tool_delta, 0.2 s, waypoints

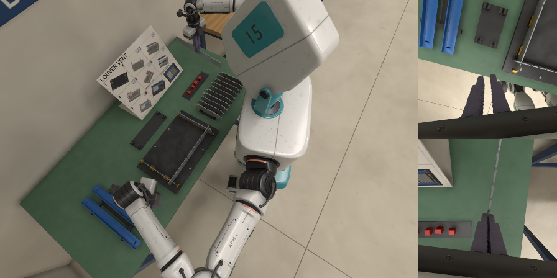R -127 822 926, -1 100 2, 65 -1 76, 2. L -260 776 55, 0 100 0, 15 0 99, 14. Base. Camera 929, -7 92 38, 100 7 0

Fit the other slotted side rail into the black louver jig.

R448485497501499492498 L500500500 B500500500
